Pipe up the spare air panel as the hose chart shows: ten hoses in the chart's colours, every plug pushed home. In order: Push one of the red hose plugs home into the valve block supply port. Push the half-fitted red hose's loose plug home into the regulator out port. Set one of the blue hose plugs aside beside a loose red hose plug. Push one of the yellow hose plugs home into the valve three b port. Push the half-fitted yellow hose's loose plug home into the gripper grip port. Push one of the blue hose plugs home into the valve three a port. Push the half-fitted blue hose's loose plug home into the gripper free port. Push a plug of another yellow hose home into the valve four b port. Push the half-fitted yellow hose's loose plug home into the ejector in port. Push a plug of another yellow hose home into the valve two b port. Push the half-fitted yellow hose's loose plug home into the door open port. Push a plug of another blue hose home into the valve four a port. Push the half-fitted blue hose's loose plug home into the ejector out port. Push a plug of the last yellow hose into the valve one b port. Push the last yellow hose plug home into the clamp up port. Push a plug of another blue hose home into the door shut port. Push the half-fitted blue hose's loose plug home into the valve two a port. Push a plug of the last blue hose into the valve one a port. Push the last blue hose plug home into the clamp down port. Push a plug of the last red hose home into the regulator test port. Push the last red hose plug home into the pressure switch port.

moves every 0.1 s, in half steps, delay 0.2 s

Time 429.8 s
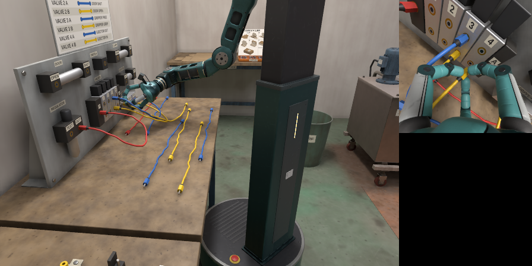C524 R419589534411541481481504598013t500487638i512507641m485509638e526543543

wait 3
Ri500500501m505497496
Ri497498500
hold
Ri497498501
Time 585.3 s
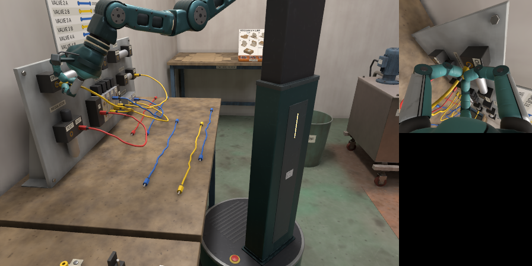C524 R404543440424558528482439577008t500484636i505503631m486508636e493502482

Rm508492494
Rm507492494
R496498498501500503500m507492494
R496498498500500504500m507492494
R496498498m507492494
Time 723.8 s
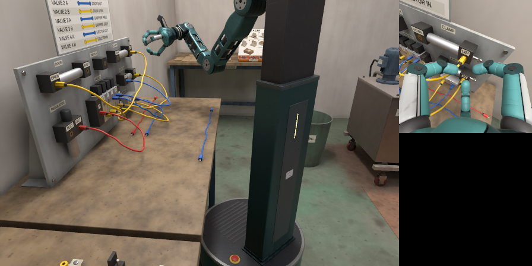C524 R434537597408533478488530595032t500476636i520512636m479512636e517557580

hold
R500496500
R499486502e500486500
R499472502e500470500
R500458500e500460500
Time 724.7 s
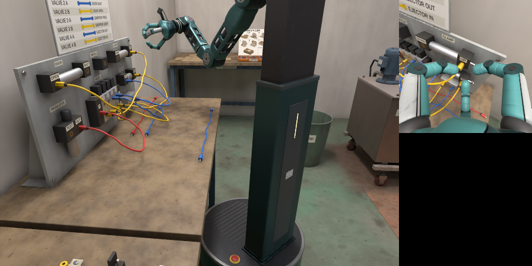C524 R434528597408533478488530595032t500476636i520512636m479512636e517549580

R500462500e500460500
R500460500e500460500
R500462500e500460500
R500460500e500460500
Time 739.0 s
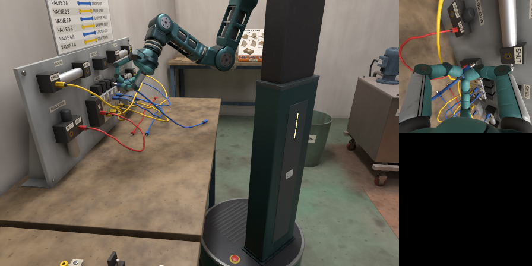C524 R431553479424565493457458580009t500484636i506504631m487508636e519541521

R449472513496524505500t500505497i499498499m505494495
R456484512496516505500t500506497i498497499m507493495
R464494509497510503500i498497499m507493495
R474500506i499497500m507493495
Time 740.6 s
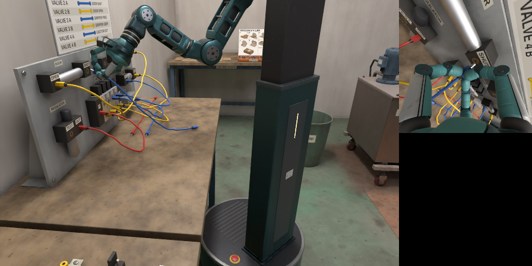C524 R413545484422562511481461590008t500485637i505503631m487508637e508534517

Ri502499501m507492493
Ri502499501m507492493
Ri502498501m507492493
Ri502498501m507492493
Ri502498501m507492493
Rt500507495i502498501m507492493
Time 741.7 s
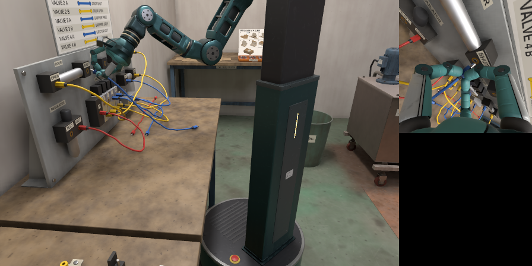C524 R413545484422562511482461590009t500485637i506503632m487508637e508534517

R492500499i502498501m507492493
R491500501i502498501m507492493
Ri502498501m507492493
R497498501i502498502m507492493
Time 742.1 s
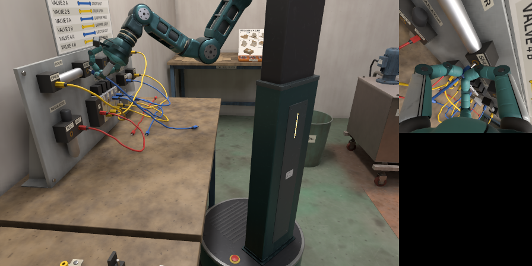C524 R411545484424564513482461591009t500485637i506503632m487508637e506533516

Ri502498502m507492493
R500500500i502498502m507492493
Ri502498501m507492493
Ri502498501m507492493
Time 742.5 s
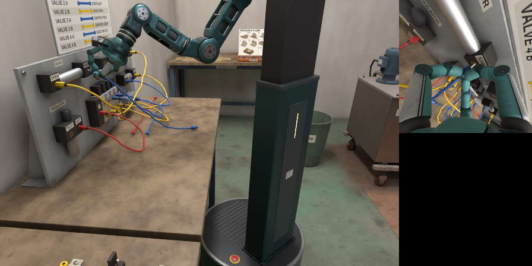C524 R411545484424564512482461591009t500485637i506503632m487508637e505532516

Ri502498501m507492493
Ri502498502m507492493
Ri502498502m507492493
Ri502498502m507492493
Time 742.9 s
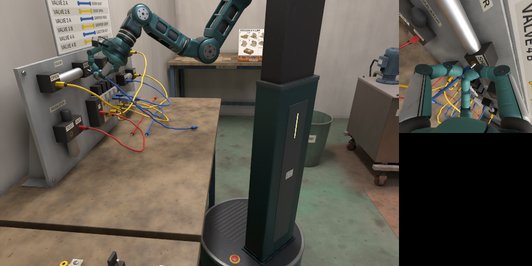C524 R411545484424564512482461591009t500485637i506503632m487508637e505532516

Ri502498501m507492493
Ri502498501m507492493
Ri502498501m507492493
Ri502498502m507492493
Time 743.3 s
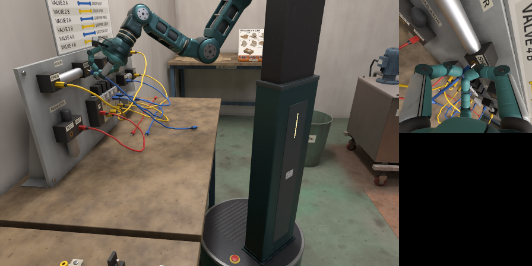C524 R411545484424564512482461591009t500485637i506503632m487508637e505532516

Ri502498502m507492493
Ri502498502m507492493
Ri502498501m507492493
Ri502498501m507492493
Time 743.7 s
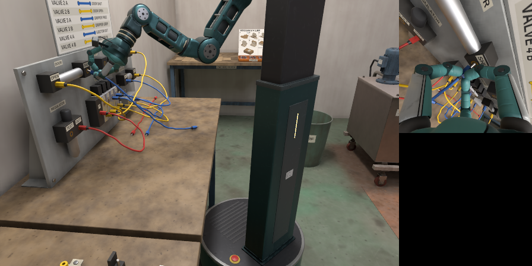C524 R411545484424564512482461591009t500485637i506503632m487508637e505532516

Ri503498501m507492493
Ri503497502m507492493
Ri503497502m507492493
Ri502497502m507492493
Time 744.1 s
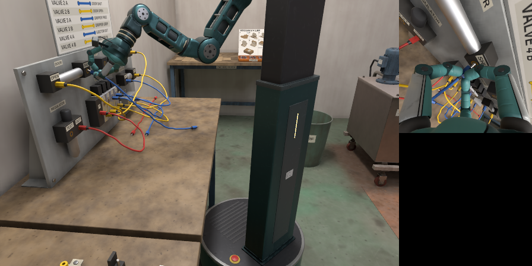C524 R411545484424564512482461591009t500485637i506504632m487508637e505532516

Rt500508495i502497502m507492493
Ri502497501m507492493
Rt500507495i503497501m507492493
Rt500506495i503497501m507493493
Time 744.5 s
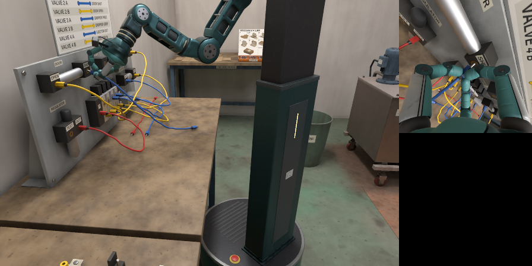C524 R411545484424564512482461591009t500485637i506504632m486508637e505532516

Ri503498502m506493494
Rt500507495i503497501m507493493
Ri502497501m507493493
Ri502497501m507493493
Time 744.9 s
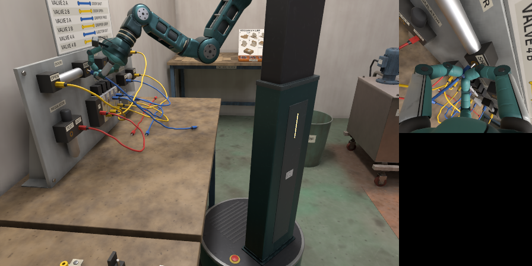C524 R411545484424564512482461591009t500485637i507504632m487508637e505532516

Ri502497501m507493493
Ri502497501m507492493
Ri502497501m507492493
Ri502497501m507492493
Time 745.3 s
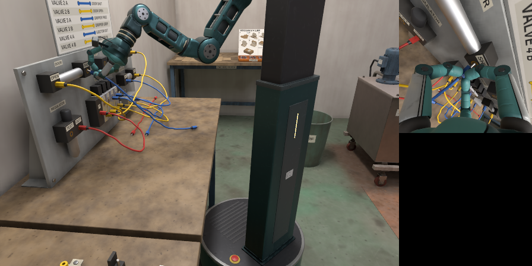C524 R411545484424564512482461591009t500485637i507504632m487508637e505532516

Ri502497501m507492493
Ri502497501m507492493
Ri502497501m507492493
Ri502497501m507492493
Ri502496501m507492493
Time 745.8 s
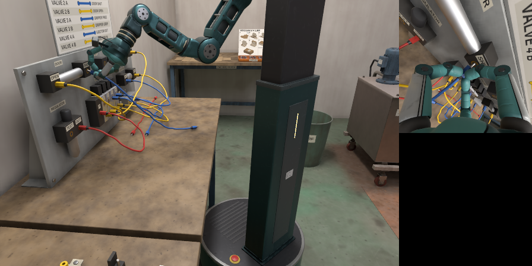C524 R411545484424564512482461591009t500485636i507504632m487508637e505532516

Ri501496501m507492493
Ri502496500m507492493
Ri502496500m507492493
Ri502497500m507492493
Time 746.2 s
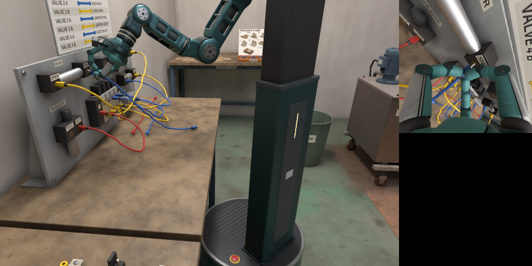C524 R411545484424564512482461591009t500485636i506504632m487508637e505532516

Rt500506496i502497501m507492493
Ri502497501m507492493
R499500502i502497501m507492493
R498502504i502497501m507492493
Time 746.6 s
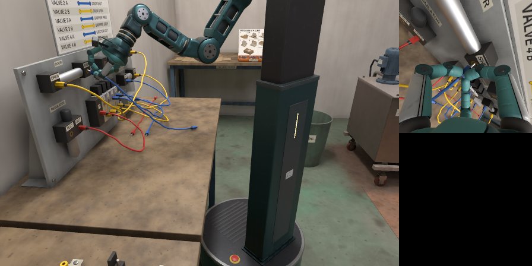C524 R411545484424564512482461591009t500485636i506504632m487508637e505532516

R498504504i502496501m507492493
Ri502496501m507492493
Ri502496501m507492493
Ri502496501m507492493
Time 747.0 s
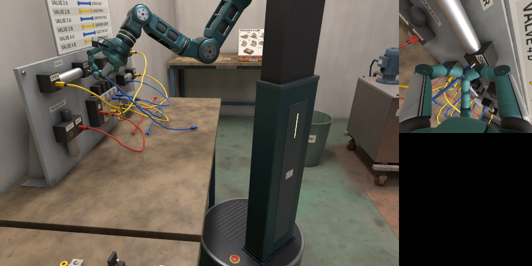C524 R410546484424564512482461591009t500485636i506504632m487508637e505533516

Ri502496501m507492493
Ri502496501m507492493
Ri502496500m507492492
Ri502496500m507492492
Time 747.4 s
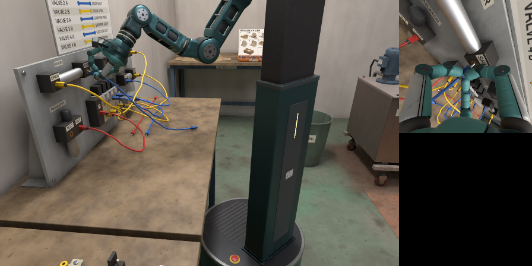C524 R410546484424564512482461591009t500485636i506504632m486508637e505533516

Ri502496500m507492492
Ri502497501m508492493
Ri502497501m508492493
Ri502497501m508492493
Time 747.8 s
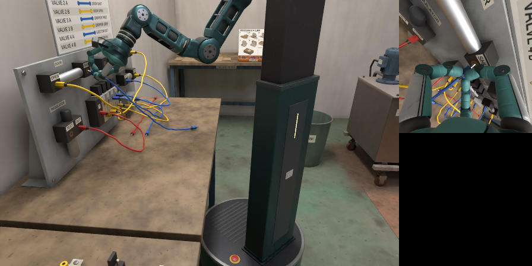C524 R410546484424564512482461591009t500485637i506504632m486508637e505533516

Ri502497501m508492493
Ri502497501m508492493
Ri502497501m508492493
Ri502497501m508492493
Ri502497501m508492493
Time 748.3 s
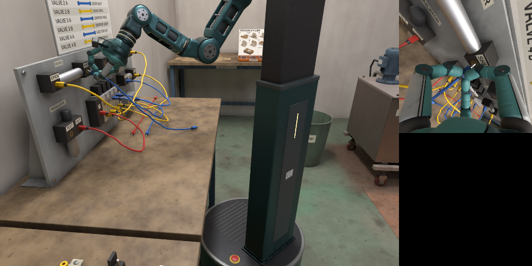C524 R410546484424564512482461591009t500485637i506504632m486508637e505533516

Ri502497501m508492493
Ri502497501m508492493
Ri502497501m508492493
Rt500506496i502497501m508492493
Ri502497501m508492493
Ri502497501m508492493
Ri502497501m508492493
Ri502497501m508492493
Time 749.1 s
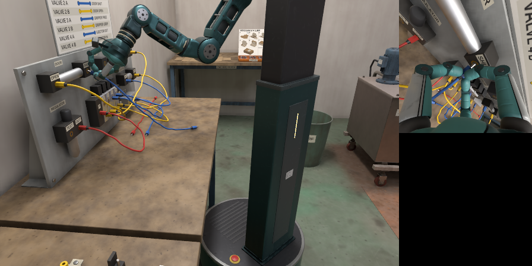C524 R410546484424564512482461591009t500485637i506503632m486508637e505533516

Ri502497501m508492493
Ri502497501m508492493
Ri502497501m508492493
R499500502t500507496i502497501m508492493
R497502501i502497501m508492493
Ri502497501m508492493
Ri502497501m508492493
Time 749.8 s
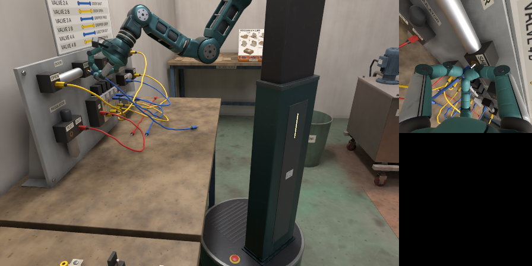C524 R410546484424564512482461591009t500485637i506503632m486508637e505533516

Rt500506496i502497501m508492493
Ri503497501m507493493
Ri503497501m507493493
Ri503497501m507493493
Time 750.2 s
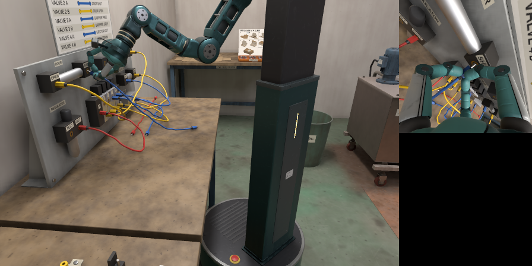C524 R410546484424564512482461591009t500485637i506503632m486508637e505533516

Ri503497501m507493493
Ri503497501m507493493
Ri503497501m507493493
Ri503497501m507493493
R497500501i502497501m507493493
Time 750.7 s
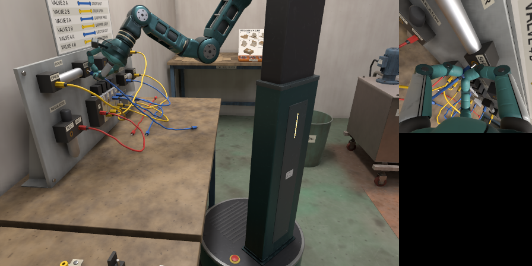C524 R410546484424564512482461591009t500485637i506504632m486508637e505533516

Ri502497501m507493493
R497500501i502497501m507493493
R497496501i503497502m507493494
R497492501i503497502m507493494
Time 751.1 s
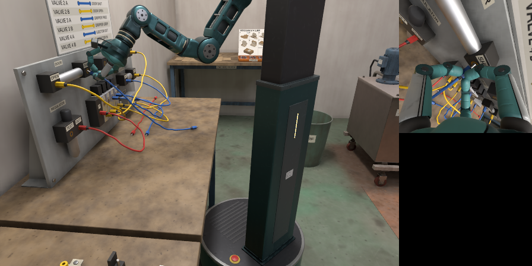C524 R410546484424564512482461591009t500485637i506504632m486508637e505532516

R497488501500500504500t500507495i502497501m508492493
R496484500t500508495i500496500m509491492
R496484500500502504500t500508494i499495498m510491491
R495482502500502506500t500507495i496498497m510490491
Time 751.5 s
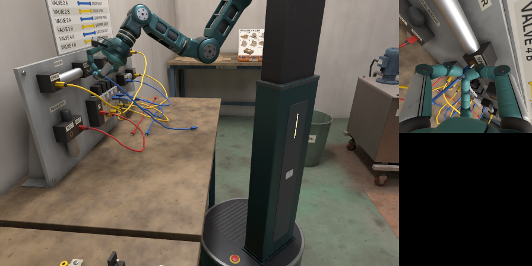C524 R410545484423563513483461590009t500485637i507504633m486508637e505532516

R495488502501500507500m510491492
R495494502501500507500i499500500m509490492
R496498500m509490492
Ri501500501m509490491
